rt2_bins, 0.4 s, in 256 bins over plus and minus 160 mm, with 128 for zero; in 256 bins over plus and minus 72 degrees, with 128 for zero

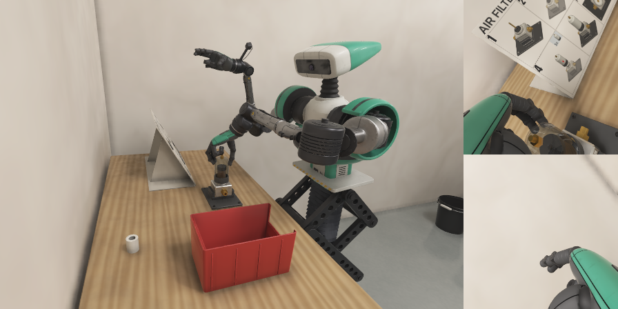R 422 -319 521, 71 70 -6, 67 -65 37, 96, tips 15 -12 123, 23 106 124, 6 106 125, -10 40 66, -21 39 60. L 428 -68 153, -1 0 -100, -82 57 1, 46, tips 14 -16 124, 24 -77 125, 7 -77 125, -9 -40 58, -21 -41 53. Base. Camera 719 833 511, -32 -89 -33, -94 33 4

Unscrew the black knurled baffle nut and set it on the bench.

0 128 128 128 128 128 128 0 128 128 128 128 128 128 128 128 128 128 128 128 128 128 128 128 128 129 128 127 211 171 128 130 128 128 127 128 127 127 128 127 126 127 128 128 127 128 128 128
